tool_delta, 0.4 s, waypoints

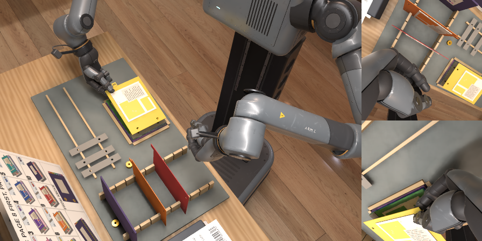R -155 1014 785, 77 24 -59, -18 97 15, 0, tips 17 42 123, 24 54 125, 6 53 124, -14 43 56. L 86 834 537, -30 36 88, 5 -92 39, 5, tips 17 -36 124, 24 -58 124, 6 -58 124, -14 -58 121. Camera 1091, 5 83 56, 100 -6 0

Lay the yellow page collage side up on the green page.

R500504501t506531484i498481491m500486491r500500500 L500500500t501499500i500501500m500500500r500500500
